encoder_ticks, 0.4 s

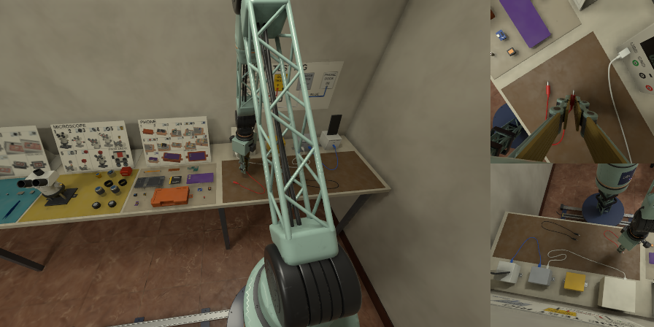R joints 32 45 120 1 14 -47, 587 -349 67, 1 0 -100, 24 -97 0, 11. Torso joints 180. Base. Camera 40 154 831, 53 -49 -69, -68 -73 0
2415,2564,3414,2062,2210,1510,11,180,0,0,2048

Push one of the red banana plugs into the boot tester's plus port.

2497,2567,3353,2049,2271,1662,0,180,0,0,2048
